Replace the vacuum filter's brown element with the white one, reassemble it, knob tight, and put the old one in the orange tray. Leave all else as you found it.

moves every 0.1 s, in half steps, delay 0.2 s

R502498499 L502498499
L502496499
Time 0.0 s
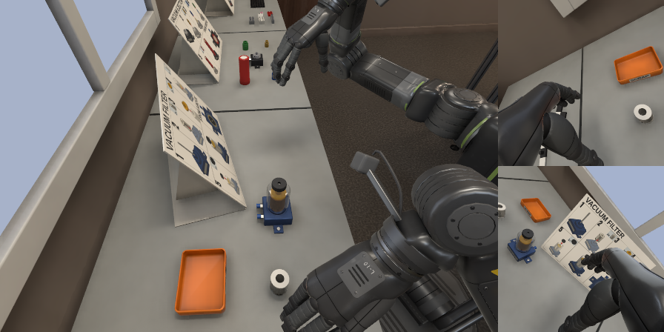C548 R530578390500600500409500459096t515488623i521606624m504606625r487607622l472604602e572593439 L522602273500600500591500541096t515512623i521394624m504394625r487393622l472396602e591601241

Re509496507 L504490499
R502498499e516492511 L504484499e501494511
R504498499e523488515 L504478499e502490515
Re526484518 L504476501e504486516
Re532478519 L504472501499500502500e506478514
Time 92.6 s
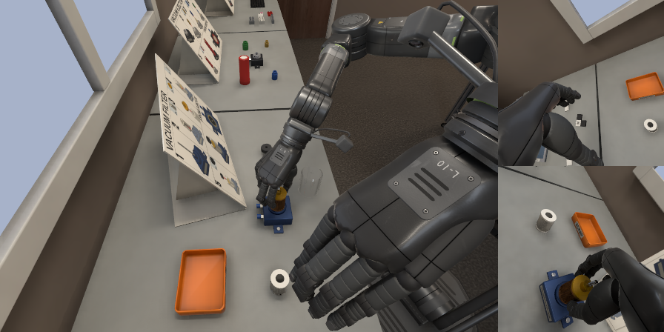C548 R513629339500600500428500431035t515521624i524571626m506571625r490540566l479539560e567573426 L522562273500600500591500541096t515512623i521394624m504394625r487393622l472396602e598565255

Ri500501500m500496501
Rt500504499i500497499m500499500
Rt501511498i500493499m500497499r500500498l500500498
Rt501512498m500497498r500500497l500500497
Rt501512498i499494499m500495498r500500497
Rt501512498i499493499r500500497l501500497
Rr500500497
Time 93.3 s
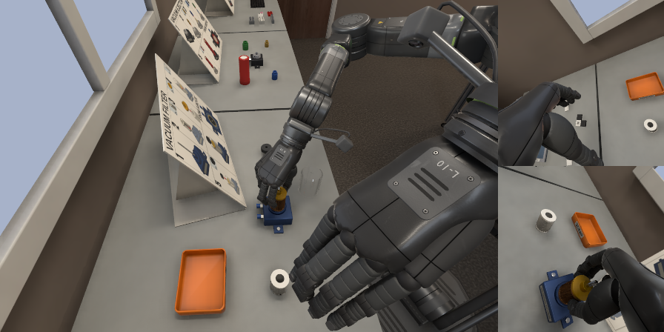C548 R513629339500600500428500431031t515523624i524570626m506569625r490540564l479539558e567573426 L522562273500600500591500541096t515512623i521394624m504394625r487393622l472396602e598565255

Rt501513497i499492498r500500497l501501498
R502496499m500494498r500500497l500500498
R502492499l500500498
R502488499t501514497r500501497l500500498
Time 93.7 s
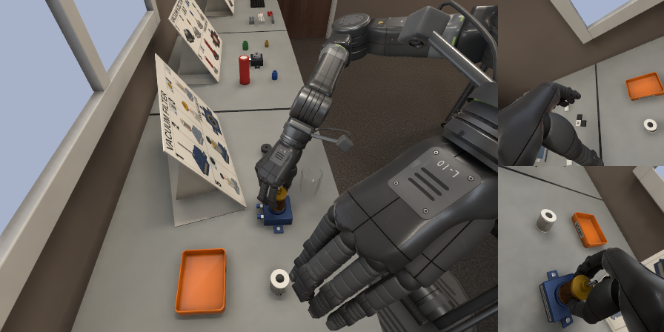C548 R513629339500600500428500431031t515523624i524569626m506569625r490540560l479540555e567573426 L522562273500600500591500541096t515512623i521394624m504394625r487393622l472396602e598565255

R504484501l500501498
R504484501i498492498
R502484501t502515497r500501499l500501499
R502484499i499491498l500501499
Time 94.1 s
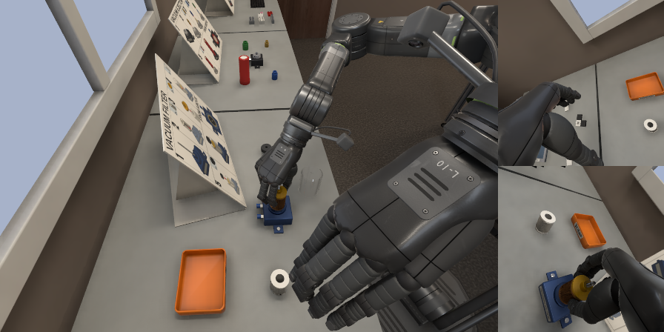C548 R513627340500600499428500431031t515523624i524569625m507568625r490541557l479540552e567572426 L522562273500600500591500541096t515512623i521394624m504394625r487393622l472396602e598565255

R502484499t502516496i499491498r500501499
R502486499r499501499
R502490499m499493498r499501499
hold
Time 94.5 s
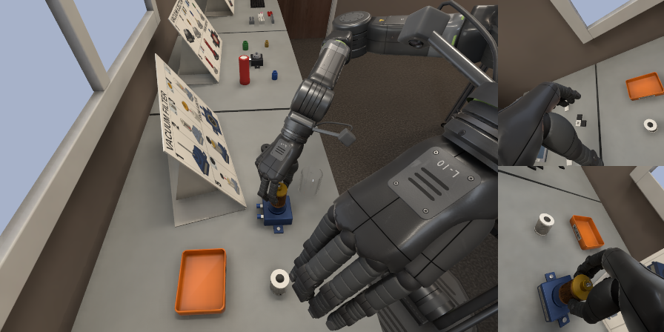C548 R513625340500600500428500431030t515523624i524569625m506568625r490542556l478541551e567571427 L522562273500600500591500541096t515512623i521394624m504394625r487393622l472396602e598565255

Rt502517496i499490498
hold
hold
R502494499
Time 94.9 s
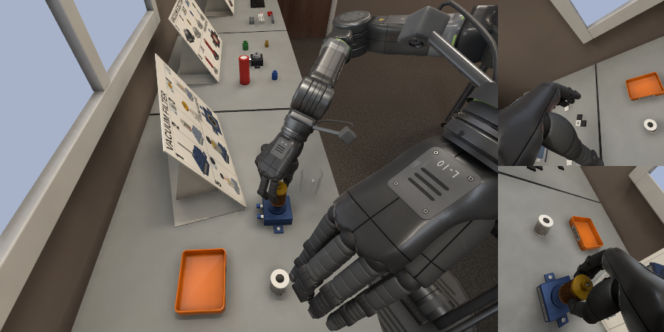C548 R513624340500600500428500431030t515524624i524569626m506568625r490542556l478541551e567571427 L522562273500600500591500541096t515512623i521394624m504394625r487393622l472396602e598565255

R502490499
R502484499
R502478499
R502474499
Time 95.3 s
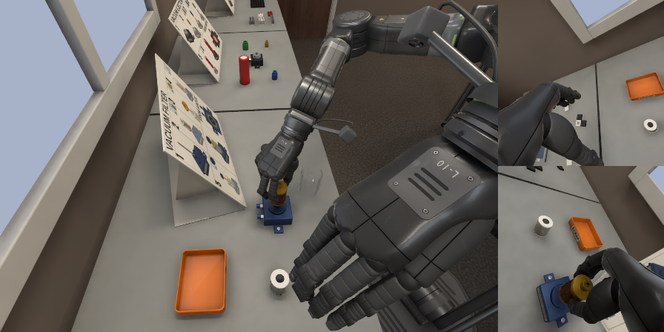C548 R513623339500600500428500431030t515524624i524569626m506568625r490542556l478541551e567571427 L522562273500600500591500541096t515512623i521394624m504394625r487393622l472396602e598565255

R502472499
R502464499
R502454499
R502446501e498478501
